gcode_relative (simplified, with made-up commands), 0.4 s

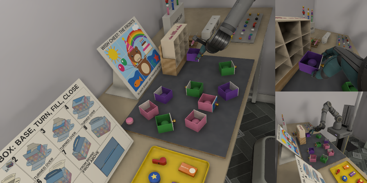R 528 -27 77, 59 -9 -80, -13 -99 1, 47, tips 13 10 104, 18 70 105, 3 70 105. Base. Camera 311 948 677, 41 -68 -61, -91 -38 -19

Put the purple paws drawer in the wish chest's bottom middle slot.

G91 G1 X19.8 Y-2.2 Z-0.3 A0.1 B-0.3 C-1.1 S32.3
